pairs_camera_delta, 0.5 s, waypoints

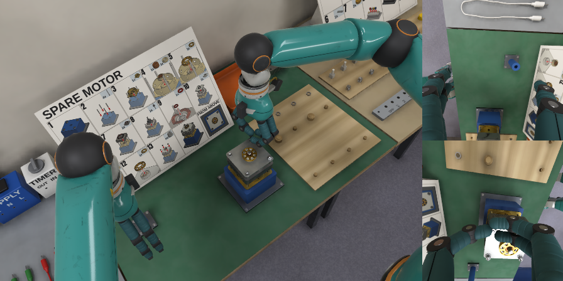R 100 -8 782, 9 64 76, 70 50 -51, 0, tips 0 -9 129, 12 4 128, -12 10 132. L -149 155 652, 11 56 82, -56 -65 52, 126, tips 0 76 146, 12 -74 147, -12 -74 147. Base. Camera 778, -11 -56 -82

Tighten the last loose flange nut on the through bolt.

R: position x=-4 y=-1 z=+2 rotation rx=-4.6 ry=-29.7 rz=-35.3 thumb thumb_x=+0 thumb_y=+3 thumb_z=+0 index index_x=+0 index_y=+0 index_z=+2 middle middle_x=+0 middle_y=-3 middle_z=-1 | L: position x=+0 y=+0 z=+0 grip=-1 thumb thumb_x=+0 thumb_y=+0 thumb_z=+0 index index_x=+0 index_y=+0 index_z=+0 middle middle_x=+0 middle_y=+0 middle_z=+0
